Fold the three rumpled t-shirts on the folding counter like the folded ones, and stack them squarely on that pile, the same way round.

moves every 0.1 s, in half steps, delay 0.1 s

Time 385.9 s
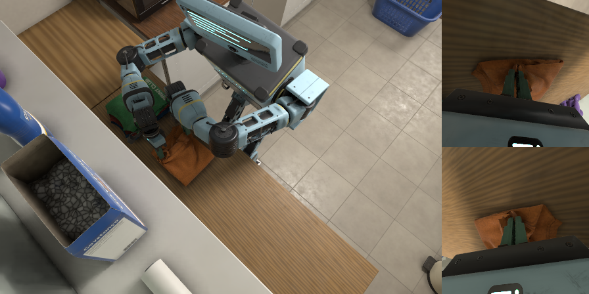C568 R442800363515591462438538569003e410760457 L469800391514591462562462431006e507732353

R493500507500500500511 L493500507
R498498503500500500517 L495498504500500500517
R498496503 L496498502
R498494503500500500517 L496496502500500500509
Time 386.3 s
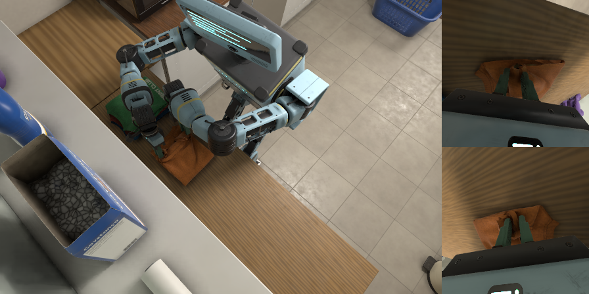C568 R441800365515591462438538569023e410760459 L468800393514591462562462432025e506733354

L498496503
R499496502 L499496502
R497498501
hold
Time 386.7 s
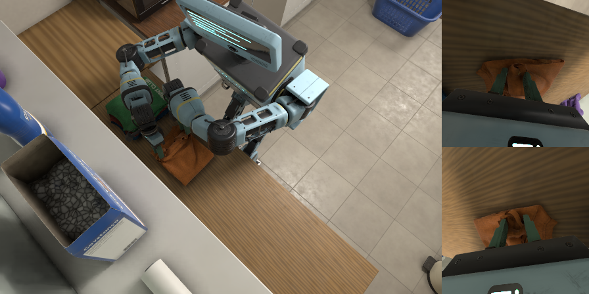C568 R440799365515591462438538569034e410760459 L467799393514591462562462432034e506732355

hold
hold
R501480503504496505504 L496480502502498504504
R500460504506494509500 L494460506506494509500e509474489
R500444504510490514500 L494446506512492515500
